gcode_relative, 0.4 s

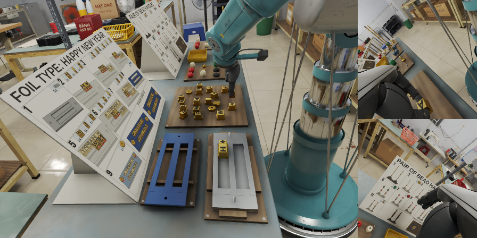R 464 -89 320, 0 0 -100, 100 0 0, 96, tips 15 -12 123, 21 106 124, 4 106 125. L 296 202 43, 0 0 -100, -20 98 0, 5, tips 15 -31 124, 16 -60 126, 6 -44 65. Base. Camera 170 821 379, 38 -73 -56, -92 -38 -13

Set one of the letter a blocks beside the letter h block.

T2 G91 G1 X-1.3 Y9.0 Z5.3 A-0.4 B0.2 C-2.8 S0.0
